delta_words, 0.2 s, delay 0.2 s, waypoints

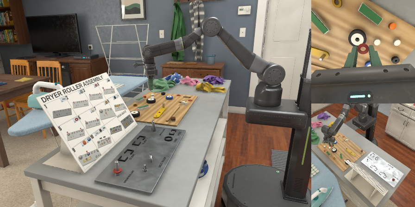R -45 380 1408, 0 100 1, -14 -1 99, 27. Base. Camera 484, -1 33 94, 100 4 0

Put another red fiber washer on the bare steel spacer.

R right 7 down 1 near 170 tipaway 0 close 26 B500499500
